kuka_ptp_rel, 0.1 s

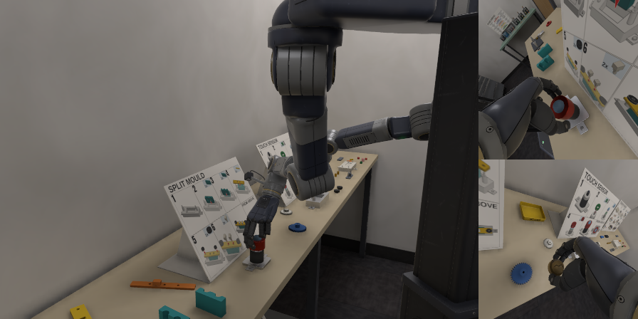R joints 18 60 -89 50 37 -43 49, 660 -105 141, 0 0 -100, 100 5 0, 32, tips 15 23 124, 24 69 125, 6 71 125, -10 43 56, -22 42 51. L joints -31 36 30 43 -41 -105 140, 451 165 77, 0 0 -100, 64 -77 0, 59, tips 15 -10 124, 24 -84 126, 6 -84 125, -10 -40 66, -21 -39 60. Torso joints 770. Base. Camera -525 510 580, 93 -28 -23, -28 -96 0

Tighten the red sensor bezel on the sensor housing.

R: PTP_REL {A1 -0.10, A2 0.01, A3 0.03, A4 -0.18, A5 0.10, A6 0.07, A7 -0.10}
R: GRIP(17.2)
L: PTP_REL {A1 0.09, A2 0.15, A3 -0.02, A4 -0.28, A5 -0.08, A6 -0.02, A7 0.22}
L: GRIP(59.0)
